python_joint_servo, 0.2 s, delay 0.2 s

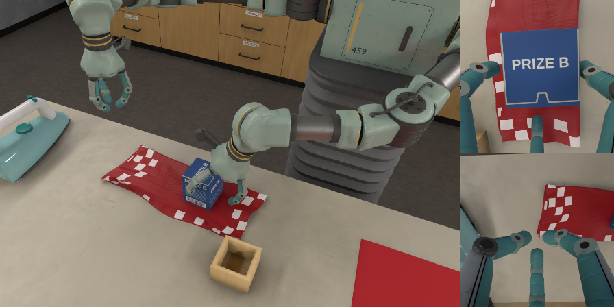R joints 84 76 -75 81 -135 123 84, 436 -578 188, 0 0 -100, 52 85 0, 19, tips 0 -17 146, 15 9 147, -15 8 147. L joints 76 -19 -88 52 -116 77 -109, 477 -282 64, -3 -39 -92, -91 -36 19, 105, tips 0 62 147, 52 -30 147, -51 -30 147. Torso joints 415. Camera 1005 -60 699, -69 -24 -68, -37 93 5
right.servo_j([1.469, 1.333, -1.306, 1.416, -2.362, 2.140, 1.457])
right.gripper.move(0.019)
right.move_thumb(0.000, -0.017, 0.146)
right.move_index(0.015, 0.009, 0.147)
right.move_middle(-0.015, 0.008, 0.147)
left.servo_j([1.322, -0.337, -1.543, 0.905, -2.032, 1.346, -1.910])
left.gripper.move(0.105)
left.move_thumb(0.000, 0.062, 0.147)
left.move_index(0.052, -0.030, 0.147)
left.move_middle(-0.051, -0.030, 0.147)
torso.move(0.415)

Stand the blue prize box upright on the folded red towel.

right.servo_j([1.469, 1.334, -1.306, 1.417, -2.362, 2.140, 1.458])
right.gripper.move(0.018)
right.move_index(0.015, 0.009, 0.146)
right.move_middle(-0.015, 0.009, 0.147)
left.servo_j([1.419, -0.302, -1.516, 0.995, -2.003, 1.414, -1.874])
left.move_thumb(0.000, 0.060, 0.147)
left.move_middle(-0.051, -0.029, 0.147)
